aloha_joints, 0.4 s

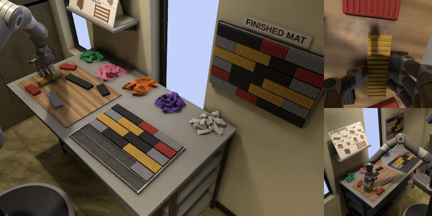R joints -25 52 34 88 -45 54 -54, 462 484 48, -2 9 -100, -31 94 9, 39, tips 0 -32 175, 30 31 178, 0 31 178, -30 31 177. Torso joints 730. Base. Camera 292 -976 955, 42 62 -66, 83 -55 1
[-0.443, 0.906, 0.588, 1.540, -0.778, 0.941, -0.944, 0.26, 0.000, -0.032, 0.175, 0.030, 0.031, 0.178, 0.000, 0.031, 0.178, -0.030, 0.031, 0.177, 0.730, 0.000, 0.000, 0.000]

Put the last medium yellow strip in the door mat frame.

[-0.322, 0.763, 0.627, 1.668, -0.717, 0.951, -0.966, 0.16, 0.000, -0.009, 0.168, 0.030, 0.018, 0.175, 0.000, 0.018, 0.175, -0.030, 0.018, 0.174, 0.730, 0.000, 0.000, 0.000]
